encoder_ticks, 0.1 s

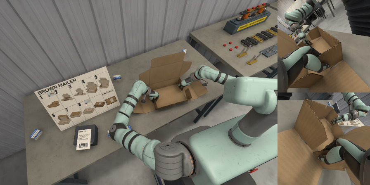R joints 44 49 -39 98 97 -70 -35, 510 -153 34, 27 0 -96, 3 100 0, 0, tips 14 34 104, 18 43 106, 3 44 105. L joints 51 41 -42 92 115 -91 -19, 462 96 47, -11 1 -99, 5 100 0, 0, tips 13 -33 104, 18 -43 106, 5 -44 105. Torso joints 233. Base. Camera 26 354 896, 53 -18 -83, -35 -94 -2
2545,2607,1605,3164,3157,1257,1653,0,14,34,104,18,43,106,3,44,105,2631,2509,1575,3091,3362,1016,1834,0,13,-33,104,18,-43,106,5,-44,105,233,0,0,2048

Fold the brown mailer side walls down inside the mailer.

2511,2610,1617,3204,3078,1301,1639,0,19,62,89,15,21,94,3,39,102,2648,2482,1564,3010,3395,995,1807,0,16,-59,90,15,-23,95,4,-35,100,232,0,0,2048
